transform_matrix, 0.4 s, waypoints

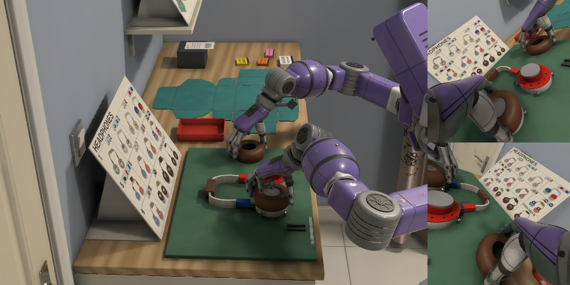R 587 -207 34, 2 1 -100, 88 47 2, 88, tips 15 -5 125, 23 98 126, 6 98 126, -11 44 55. L 520 64 53, 2 -1 -100, -94 35 -2, 87, tips 15 4 124, 24 -99 126, 6 -99 125, -10 -43 56. Base. Camera 537 1467 988, 8 -87 -48, -100 -8 -3
right matrix: -0.467 0.884 0.018 0.587 0.884 0.466 0.011 -0.207 0.001 0.021 -1.000 0.034; gripper: 0.088; thumb: 0.015 -0.005 0.125; index: 0.023 0.098 0.126; middle: 0.006 0.098 0.126; ring: -0.011 0.044 0.055
left matrix: -0.350 -0.936 0.019 0.520 -0.937 0.350 -0.010 0.064 0.002 -0.021 -1.000 0.053; gripper: 0.087; thumb: 0.015 0.004 0.124; index: 0.024 -0.099 0.126; middle: 0.006 -0.099 0.125; ring: -0.010 -0.043 0.056
base: 0.000 0.000 0.000

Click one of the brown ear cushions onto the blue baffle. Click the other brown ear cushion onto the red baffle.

right matrix: -0.466 0.884 0.017 0.587 0.885 0.466 0.010 -0.207 0.001 0.020 -1.000 0.033; gripper: 0.073; thumb: 0.014 0.008 0.127; index: 0.023 0.090 0.127; middle: 0.005 0.090 0.126
left matrix: -0.351 -0.936 0.019 0.520 -0.937 0.350 -0.010 0.064 0.002 -0.022 -1.000 0.055; gripper: 0.073; thumb: 0.016 -0.015 0.126; index: 0.024 -0.092 0.127; middle: 0.006 -0.088 0.125
